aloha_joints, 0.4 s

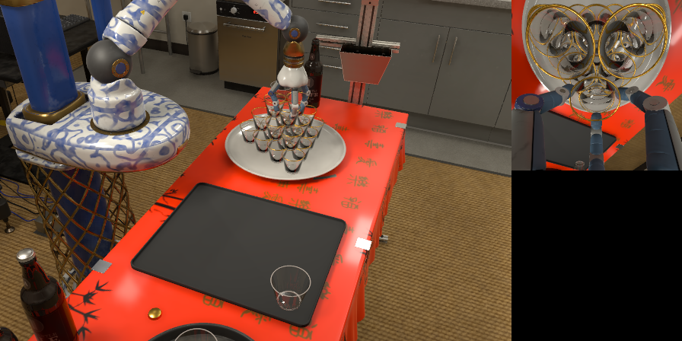R joints -66 47 -39 94 35 52 15, 449 320 182, 0 0 -100, 100 -1 0, 57, tips 0 -43 146, 31 22 147, -24 14 146. Torso joints 576. Base. Camera 822 -900 865, -30 75 -58, 93 38 1
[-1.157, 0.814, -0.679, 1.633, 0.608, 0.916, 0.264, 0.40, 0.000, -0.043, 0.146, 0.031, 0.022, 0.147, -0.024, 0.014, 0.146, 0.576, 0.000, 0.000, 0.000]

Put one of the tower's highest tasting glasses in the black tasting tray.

[-1.161, 0.800, -0.685, 1.634, 0.599, 0.927, 0.268, 0.30, 0.000, -0.032, 0.144, 0.020, 0.010, 0.143, -0.017, 0.009, 0.143, 0.576, 0.000, 0.000, 0.000]
